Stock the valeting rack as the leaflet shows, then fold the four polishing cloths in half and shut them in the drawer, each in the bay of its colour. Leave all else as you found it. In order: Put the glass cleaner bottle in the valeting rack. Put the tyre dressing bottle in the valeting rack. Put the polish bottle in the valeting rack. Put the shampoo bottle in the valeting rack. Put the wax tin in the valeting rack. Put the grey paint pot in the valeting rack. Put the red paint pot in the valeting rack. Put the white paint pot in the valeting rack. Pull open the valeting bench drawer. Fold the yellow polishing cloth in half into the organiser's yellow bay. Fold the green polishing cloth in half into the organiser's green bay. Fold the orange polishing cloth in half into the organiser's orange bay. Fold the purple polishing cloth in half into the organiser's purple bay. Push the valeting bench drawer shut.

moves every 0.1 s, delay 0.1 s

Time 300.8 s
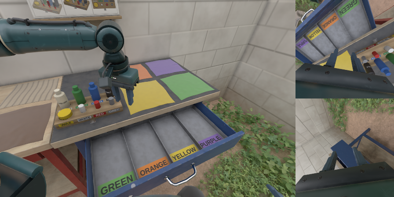C539 R596625283530554579454580462050e632558201 L479575335504600509407500536041e406518309 E517539

R502490516493508511500
R497489511492509512500
R495488509492509512500
R495488509492509512500
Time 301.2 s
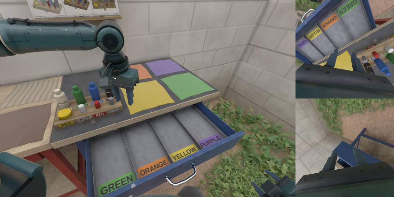C539 R597620291528567569437567461050e633558205 L479575335504600509407500536041e406518309 E517539

R496488509492509512500
R496488510492509513500e502498516
R497488511492509513500e501499517
R497487510492509512500
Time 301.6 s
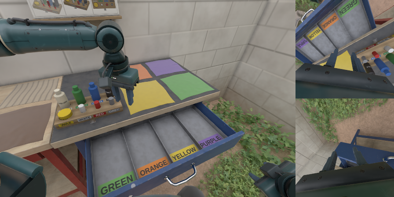C539 R595615295523579557421550464050e633559210 L479575335504600509407500536041e406518309 E517539

R496487509491509512500
R496486508491509512500
R495486509492509512500
R492485510493509512500
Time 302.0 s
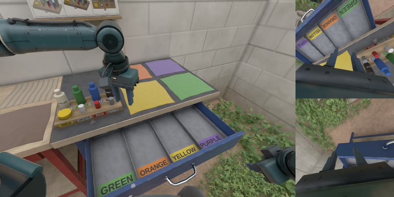C539 R594609299515589543409530470050e633559218 L479575335504600509407500536041e406518309 E517539

R486482512493507510500
R479479515494505507500
R471477517495504505500
R467476518496503504500
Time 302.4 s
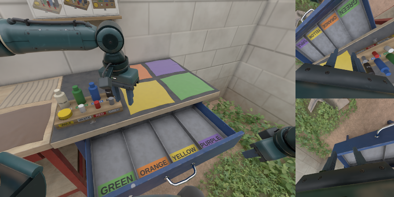C539 R588602304506594533403514478050e631562229 L479575335503600509407500536041e406518309 E517539

R467476518496502504500
R468477517496502504500
R468478517496502504500e483489541
R469480516496502504500e485481536
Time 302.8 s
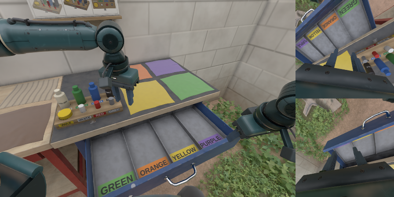C539 R574591311501596527402506481050e624564249 L479575335503600509407500536041e406518309 E517539

R475483513497502503500e489479527
R482488509498501502500e492483518
R491494505e496489509
R497498502
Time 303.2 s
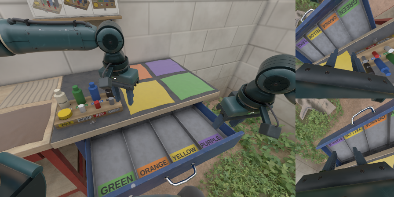C539 R562584317498598522401501483050e619555262 L479575335503600509407500536041e406518309 E517539

R500500500
hold
hold
hold
R494501506501499501506 L502501509502497500512
